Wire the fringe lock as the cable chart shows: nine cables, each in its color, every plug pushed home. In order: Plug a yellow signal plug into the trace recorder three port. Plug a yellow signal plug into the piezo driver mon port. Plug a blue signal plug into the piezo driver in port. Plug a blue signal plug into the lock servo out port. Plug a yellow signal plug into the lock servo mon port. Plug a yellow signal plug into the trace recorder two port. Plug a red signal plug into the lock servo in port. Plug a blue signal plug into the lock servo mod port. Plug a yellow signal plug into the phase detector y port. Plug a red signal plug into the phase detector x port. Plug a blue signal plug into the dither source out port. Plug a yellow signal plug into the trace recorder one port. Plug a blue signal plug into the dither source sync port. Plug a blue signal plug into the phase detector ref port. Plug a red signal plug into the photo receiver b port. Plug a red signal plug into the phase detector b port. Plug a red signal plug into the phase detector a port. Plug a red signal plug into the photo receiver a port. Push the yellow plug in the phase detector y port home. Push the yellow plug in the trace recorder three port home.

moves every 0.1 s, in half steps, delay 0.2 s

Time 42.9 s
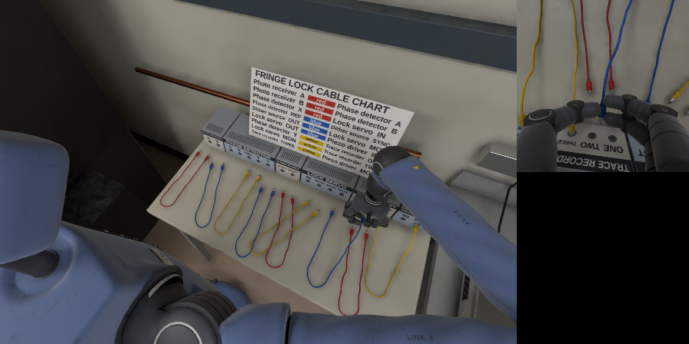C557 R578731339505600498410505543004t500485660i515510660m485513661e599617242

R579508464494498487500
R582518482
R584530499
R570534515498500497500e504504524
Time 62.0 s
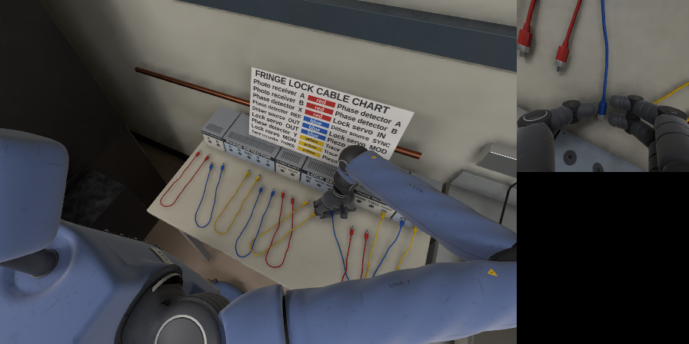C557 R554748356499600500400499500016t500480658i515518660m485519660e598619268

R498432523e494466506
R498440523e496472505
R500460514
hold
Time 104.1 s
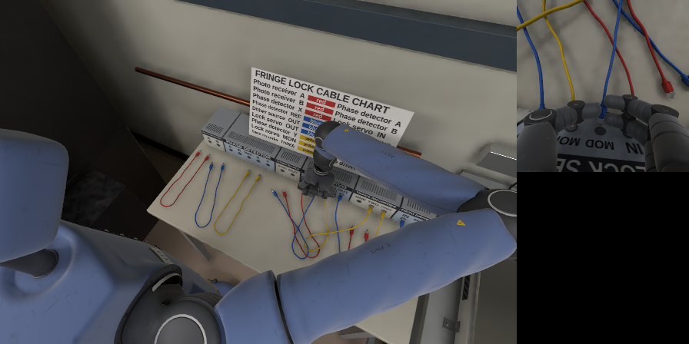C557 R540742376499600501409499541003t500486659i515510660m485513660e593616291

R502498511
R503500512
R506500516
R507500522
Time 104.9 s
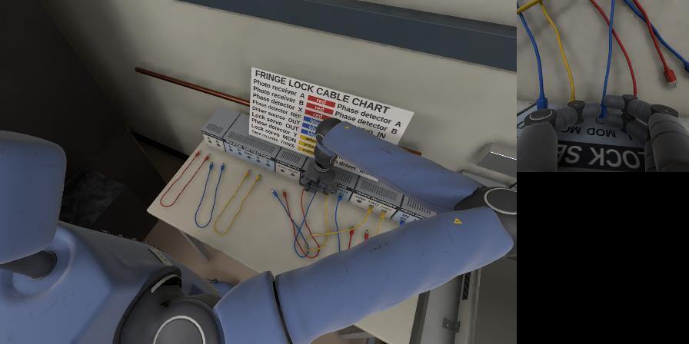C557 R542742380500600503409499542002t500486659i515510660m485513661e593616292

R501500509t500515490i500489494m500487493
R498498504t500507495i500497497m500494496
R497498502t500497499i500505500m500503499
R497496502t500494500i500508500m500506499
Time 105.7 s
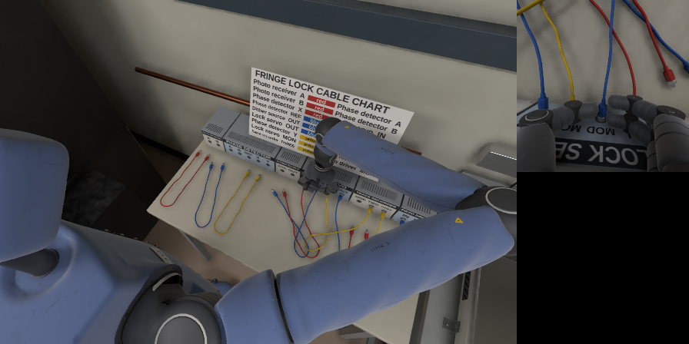C557 R541741380501600503409499542014t500481659i515518660m485517660e593616292

R424472527m500501500e479482555
R412482537498500501500t500501500m500499500e471492572
R405494542m500498500e465496581
R402500541498498501500
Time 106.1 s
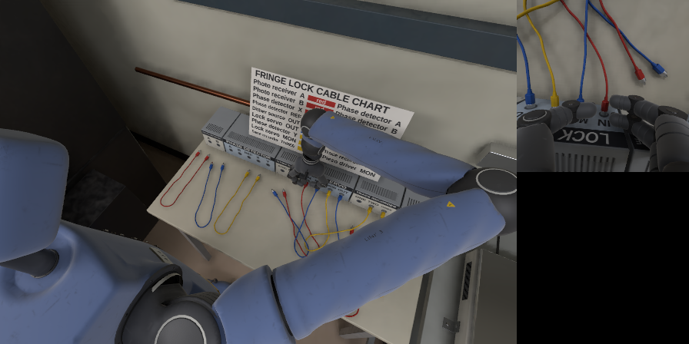C557 R529734384501600503410499543018t500479658i515519660m485521660e589612300

R405500537
R409496537
R407494538499500503500e447484579
R407496538e436464581
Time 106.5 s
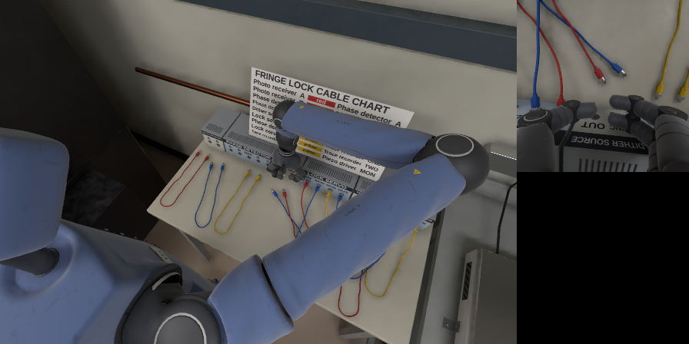C557 R509735393500600501409500542016t500480659i515519660m485519660e580611318

R412494535498498501500e442476572
R421494529e454496557
R440494521e468500538
R460496515
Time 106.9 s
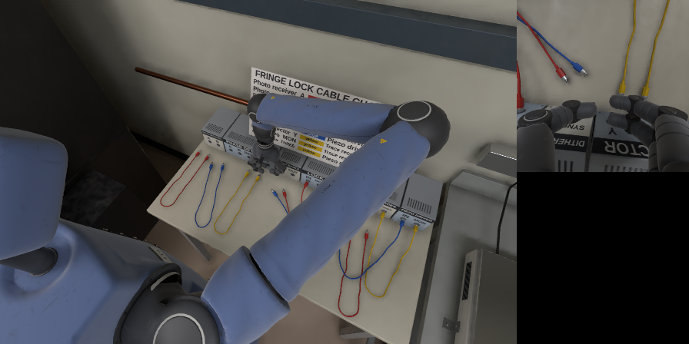C557 R490734401500600500409500541016t500480659i515519660m485519660e568606336

R478496507
hold
hold
hold
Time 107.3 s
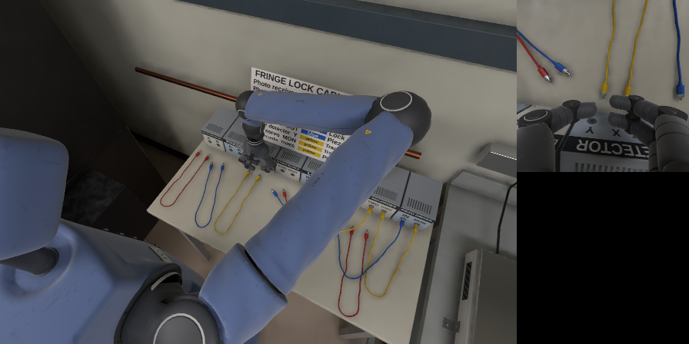C557 R483734404499600500409499541016t500480659i515519660m485519660e561606343

R487516487501500502500
R479536476501502502500
R480544477
R486544483
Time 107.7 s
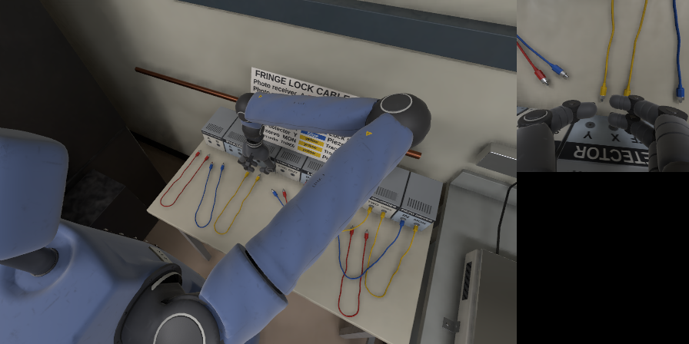C557 R481736402498600501409498541016t500480659i515519660m485519660e562607343

R491542489
R495540496e502532506
R497530499e501522504
R496522498e501516502
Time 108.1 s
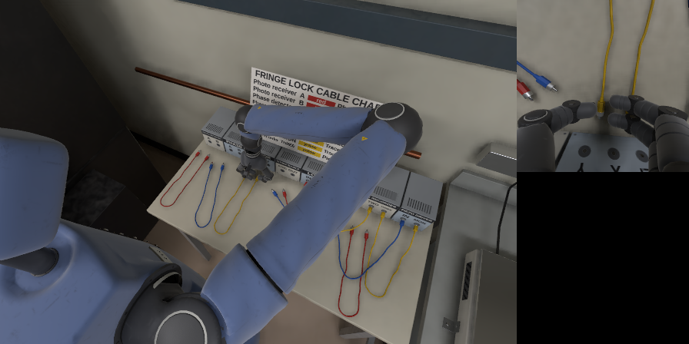C557 R479746399498600501409498542016t500480659i515519660m485519660e562615345

R496512498
R497506499
R497508499t500505500i500495500m500496501
hold
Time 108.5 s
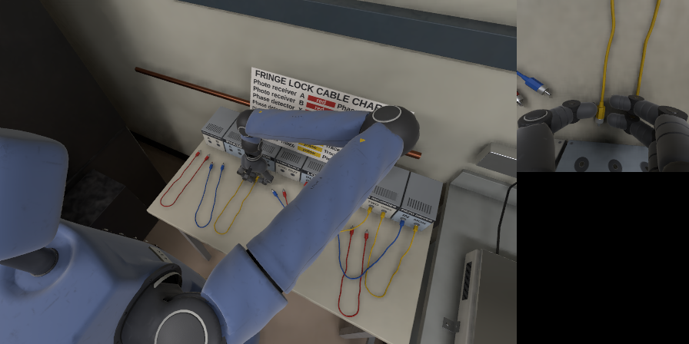C557 R479750399498600501409497542016t500480659i515519660m485517659e562618346

Rm500497501
Rt500498500i500495500m500501500
Ri500495500m500501500
Ri500495500
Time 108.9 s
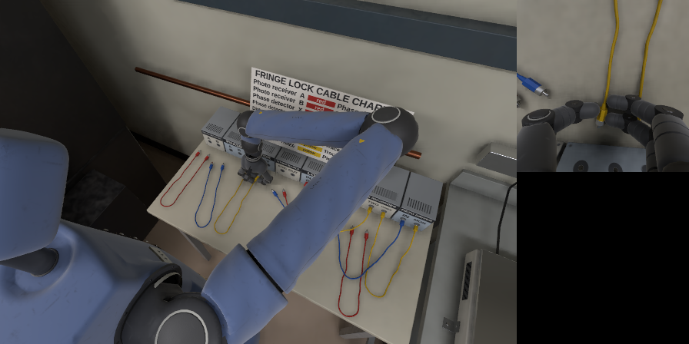C557 R479751400498600501409498542008t500484658i515515660m485514660e562619346

Ri500495500
Ri500495500
Ri500495500
Ri500495500
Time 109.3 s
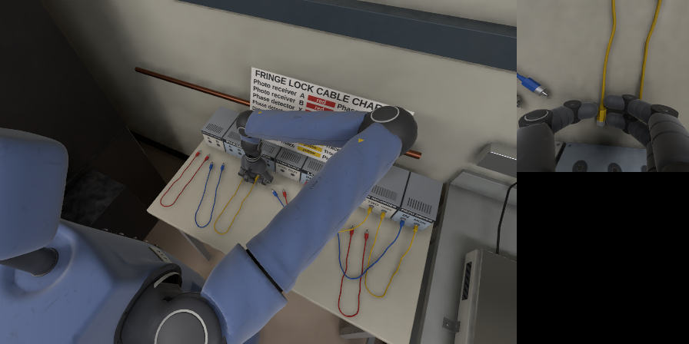C557 R479751400498600501409498542008t500481658i515510660m485515660e561619346

Rt500504499i500498499m500498499
Rt500510496i500494496m500492497
Rt500516492i500489493m500488494
R499496498t500516491i500487492m500487493
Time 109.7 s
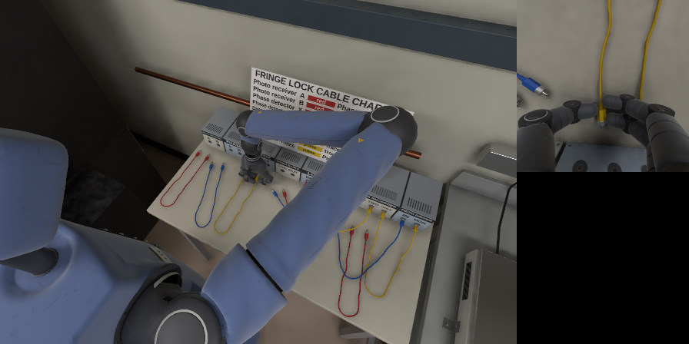C557 R479751400498600501409498542007t500481658i515507660m485515660e561619346

R499492498t500516491
R499480498t500513493i500488493m500489495
R498466501t500510495i500491495m500492497
R508456509
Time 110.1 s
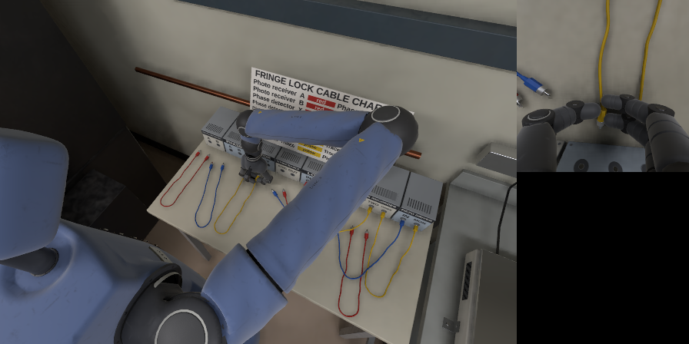C557 R479750399498600501409498542001t500485657i515506660m485512659e561618346

R527456515m500491496
R537468516499498498500t500511494i500490494
R533488517e509490489
R518500512e504494495
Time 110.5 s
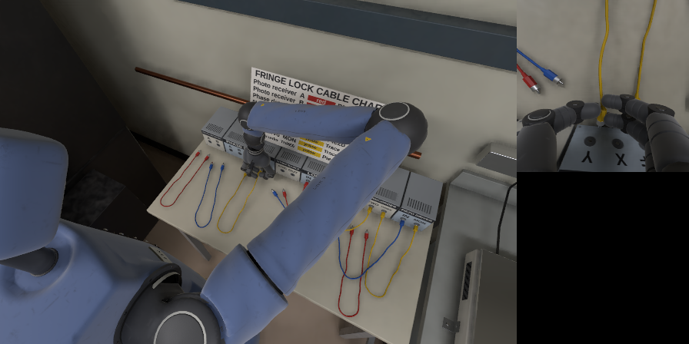C557 R483742402498600501409498542001t500485658i515507660m485512659e563613343

R506500506e500502500
Re502504499
hold
hold
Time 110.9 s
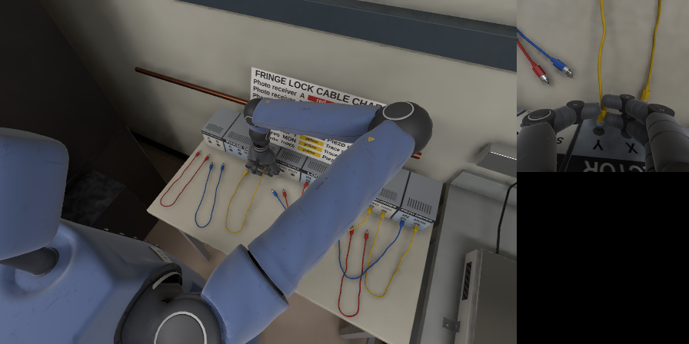C557 R487742404499600500409499541001t500485658i515507661m485512659e564612342

hold
hold
R499500503502502499500
R501502504502504499500
R502500506500504500500
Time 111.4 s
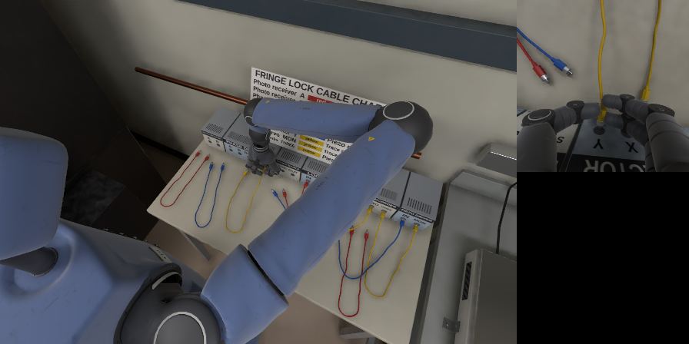C557 R487742404499600501409499541001t500485658i515507661m485512659e564611342

R501498509
R502498511
R503496512
R507496517t500512493i500488493m500489495
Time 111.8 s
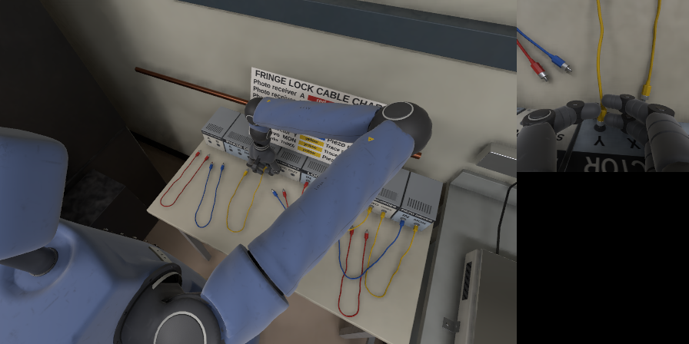C557 R488742406499600501410499543001t500485658i515507661m485512659e564612342

R510496522t500514492i500487492m500488494
R508498519t500516490i500486491m500487493
Rt500516490i500485491
hold
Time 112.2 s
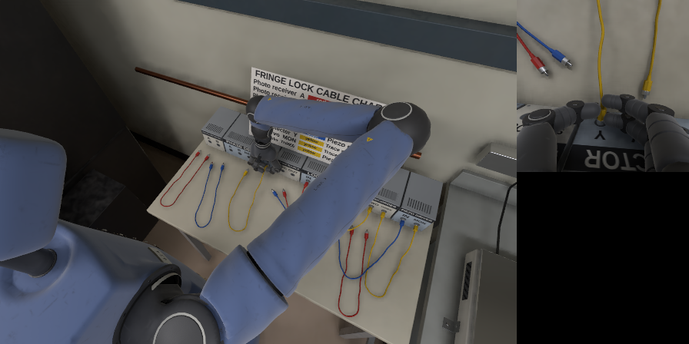C557 R489742407499600501410499543002t500485659i515507660m485512660e564612342

hold
R500496507t500515491i500488493m500489494
R496496501t500507495i500497496m500496497
R496494501t500498499i500508499m500504499
R498492501t500495500i500512499m500507500
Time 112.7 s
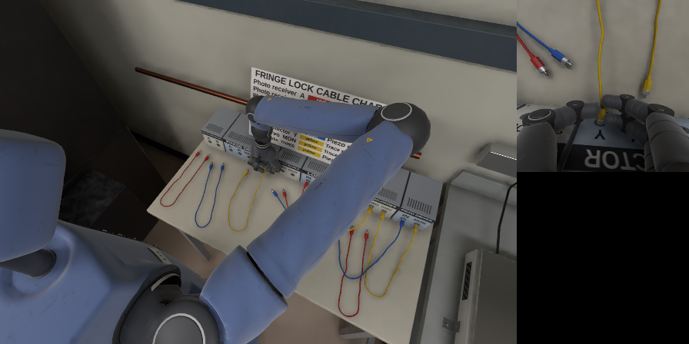C557 R489742407499600501410499544002t500485659i515507660m485512660e564612342

R497482499t500495501i500511500m500507501
R496470493t500496501i500507501m500506501
R501456480t500499500i500502501
R511452466500498500500m500501500e519470468
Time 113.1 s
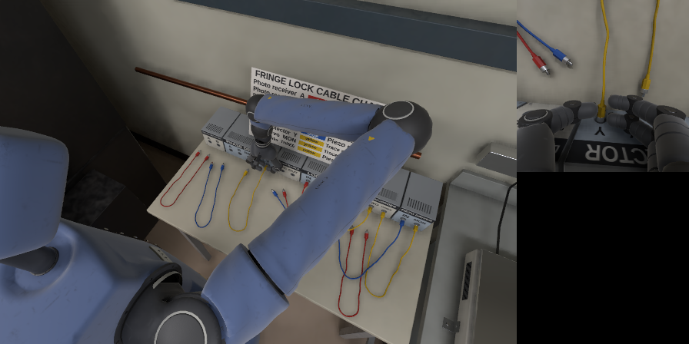C557 R489740408499600501410499543015t500480659i515518660m485518660e564611342

R522468457500490500500m500499500e527474458
R530488456500480500500
R529498461497472499500
R524496467497466499500
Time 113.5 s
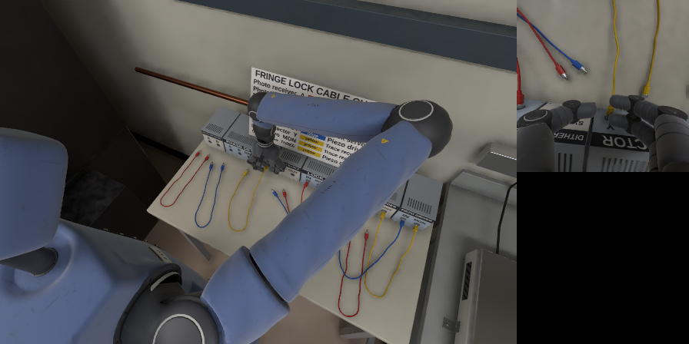C557 R493733400499600502408498538016t500480658i515519660m485519660e568605335

R522498468499464498500
R525500466500464500500
R530500466500464500500e523498463
R530500466500464500500e524492460
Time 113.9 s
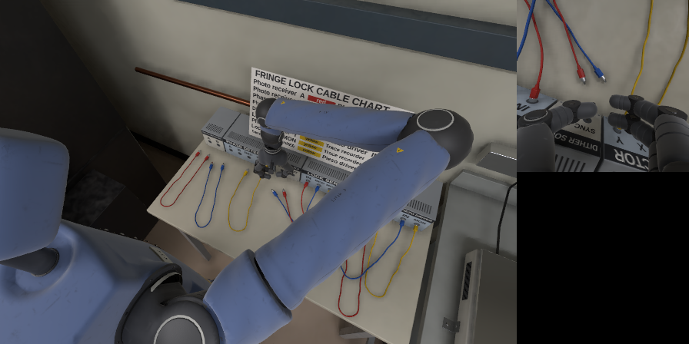C557 R499733393499600501401499514016t500480659i515519660m485519660e573604328

R528500469499468498500
R525500473499472498500
R518498481500478500500
R513498487500484500500
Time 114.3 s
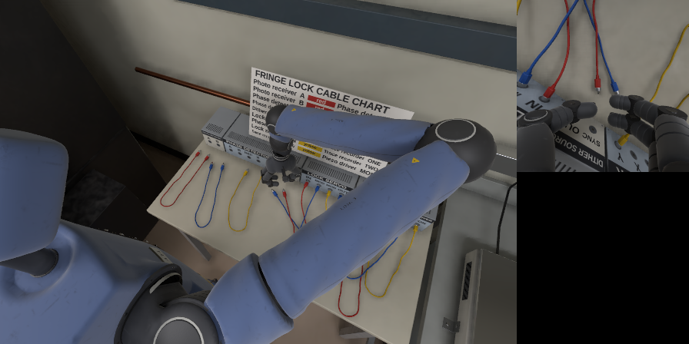C557 R506733386499600500401499488016t500480659i515519660m485519660e578602320

R506496491499490498500
R501496497
hold
hold
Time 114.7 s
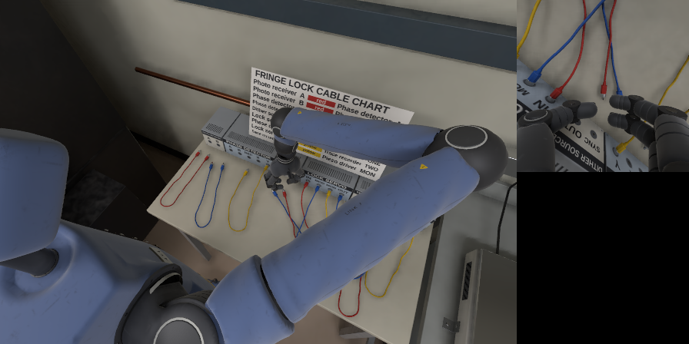C557 R509733383499600500403499478016t500480659i515519660m485519660e580602316

R497508492498500508500
R500518486495498518500
R502522484496498522500
R501524487496498519500
